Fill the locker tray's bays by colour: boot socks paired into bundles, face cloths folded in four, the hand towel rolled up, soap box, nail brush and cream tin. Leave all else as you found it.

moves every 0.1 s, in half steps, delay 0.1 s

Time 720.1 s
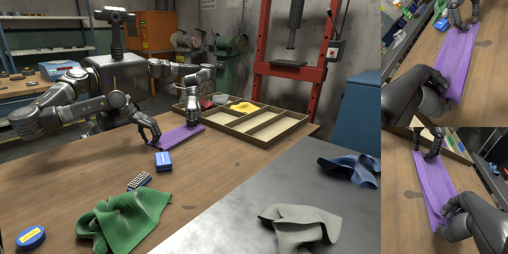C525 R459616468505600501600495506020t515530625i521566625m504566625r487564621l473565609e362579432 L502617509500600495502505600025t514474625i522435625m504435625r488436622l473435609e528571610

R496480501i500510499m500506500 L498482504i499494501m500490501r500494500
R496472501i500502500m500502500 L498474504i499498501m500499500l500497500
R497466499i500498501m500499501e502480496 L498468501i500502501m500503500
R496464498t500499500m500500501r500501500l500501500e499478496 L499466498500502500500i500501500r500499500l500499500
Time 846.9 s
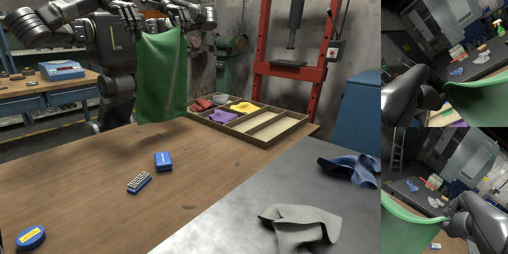C525 R456509476537590477565457437000t516543623i518558626m505555625r487550622l472553609e377504445 L494510516525590464435543563000t515454622i518442626m503447624r487450622l473448609e528497592

hold
hold
hold
hold
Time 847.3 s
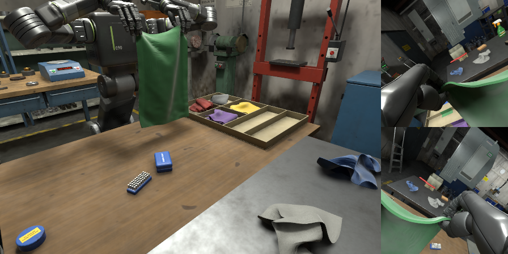C525 R456509476537590477565457437000t516543623i518558626m505555625r487550622l472553609e377504445 L494510516525590464435543563000t515454622i518442626m503447624r487450622l473448609e528497592

hold
hold
R498512501501500502500e488494500 L499512503501500502500e501496509
R499526498505500504500e478492500 L502526503503500505500e503494519
